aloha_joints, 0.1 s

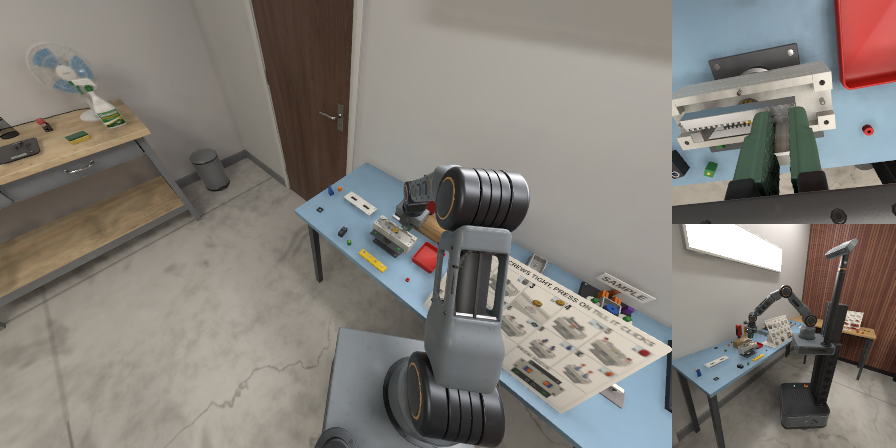R joints -2 40 96 -11 36 46, 573 -4 974, 14 -10 -98, -59 -81 0, 12. Torso joints 594. Base. Camera 15 178 1617, 63 10 -77, 16 -99 0
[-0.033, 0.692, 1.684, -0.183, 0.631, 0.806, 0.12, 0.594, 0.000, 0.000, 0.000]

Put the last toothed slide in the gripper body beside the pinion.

[-0.038, 0.726, 1.694, -0.196, 0.589, 0.827, 0.00, 0.595, 0.000, 0.000, 0.000]
